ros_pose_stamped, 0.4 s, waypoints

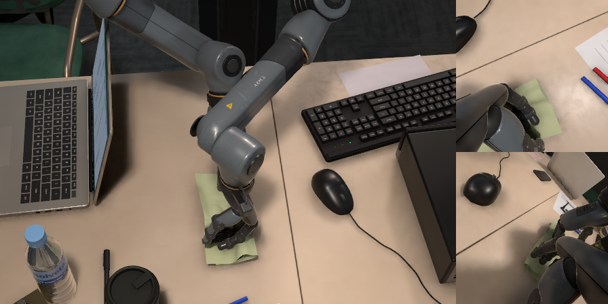R 491 -33 25, -8 -11 -99, 98 20 -10, 96, tips 17 -13 122, 29 106 123, 6 107 124, -18 107 121. L 683 -66 29, 28 -64 -72, 21 -69 69, 20, tips 17 -29 123, 25 -65 124, 6 -65 125, -14 -65 121. Camera 1333 -57 1202, -59 1 -81, 2 100 0
right_pose: {position: {x: 0.4911, y: -0.0329, z: 0.0248}, orientation: {x: 0.630, y: 0.773, z: -0.069, w: 0.005}}
right_gripper: {position: 0.0960}
right_thumb: {thumb_x: 0.0170, thumb_y: -0.0126, thumb_z: 0.1220}
right_index: {index_x: 0.0291, index_y: 0.1061, index_z: 0.1232}
right_middle: {middle_x: 0.0056, middle_y: 0.1074, middle_z: 0.1242}
right_ring: {ring_x: -0.0180, ring_y: 0.1066, ring_z: 0.1211}
left_pose: {position: {x: 0.6829, y: -0.0662, z: 0.0292}, orientation: {x: 0.915, y: 0.149, z: 0.091, w: 0.363}}
left_gripper: {position: 0.0196}
left_thumb: {thumb_x: 0.0170, thumb_y: -0.0287, thumb_z: 0.1233}
left_index: {index_x: 0.0251, index_y: -0.0646, index_z: 0.1241}
left_middle: {middle_x: 0.0056, middle_y: -0.0649, middle_z: 0.1249}
left_ring: {ring_x: -0.0142, ring_y: -0.0653, ring_z: 0.1211}

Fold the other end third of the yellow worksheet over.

right_pose: {position: {x: 0.4744, y: -0.0377, z: 0.0383}, orientation: {x: 0.630, y: 0.773, z: -0.072, w: 0.001}}
right_gripper: {position: 0.0955}
right_thumb: {thumb_x: 0.0169, thumb_y: -0.0127, thumb_z: 0.1221}
right_index: {index_x: 0.0289, index_y: 0.1060, index_z: 0.1232}
right_middle: {middle_x: 0.0056, middle_y: 0.1070, middle_z: 0.1247}
right_ring: {ring_x: -0.0177, ring_y: 0.1068, ring_z: 0.1212}
left_pose: {position: {x: 0.6834, y: -0.0674, z: 0.0218}, orientation: {x: 0.913, y: 0.151, z: 0.092, w: 0.368}}
left_gripper: {position: 0.0241}
left_thumb: {thumb_x: 0.0170, thumb_y: -0.0285, thumb_z: 0.1233}
left_index: {index_x: 0.0251, index_y: -0.0662, index_z: 0.1245}
left_middle: {middle_x: 0.0056, middle_y: -0.0754, middle_z: 0.1275}
left_ring: {ring_x: -0.0141, ring_y: -0.0671, ring_z: 0.1216}
